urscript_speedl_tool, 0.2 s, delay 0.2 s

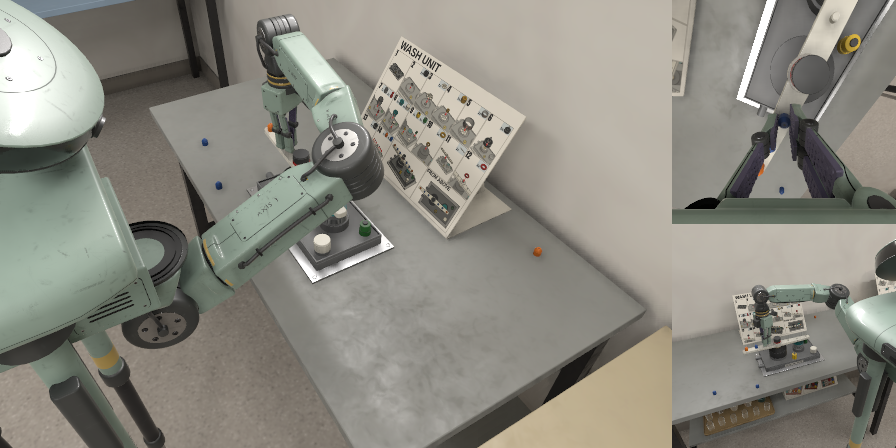R -110 684 987, 1 100 0, -58 1 -81, 14. Base. Camera 824, 0 69 72, 100 0 0

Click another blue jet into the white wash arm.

speedl(in_tool([0.001, 0.000, 0.018, 0.00, 0.00, 0.00]), a=5)
rq_move(237)
set_base([0.000, 0.000, 0.00])
